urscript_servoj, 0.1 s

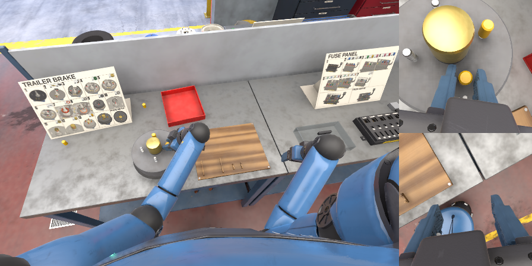R joints 43 -6 130 7 -109 -21, 345 -432 167, 26 -9 -96, -34 -94 0, 69. L joints -38 18 85 -41 -104 87, 519 54 129, 33 56 -76, 86 -51 0, 27. Torso joints 808. Base. Camera 99 -12 850, 53 -9 -84, -17 -99 0
servoj([0.7590, -0.1049, 2.2611, 0.1200, -1.8962, -0.3625]) # right
rq_move(68) # right
servoj([-0.6635, 0.3114, 1.4765, -0.7215, -1.8216, 1.5256]) # left
rq_move(182) # left
set_torso([0.808])
set_base([0.000, 0.000, 0.0000])

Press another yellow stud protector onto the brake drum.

servoj([-0.6635, 0.3127, 1.4835, -0.7230, -1.8281, 1.5197]) # left
rq_move(168) # left
set_base([0.000, 0.000, -0.0002])
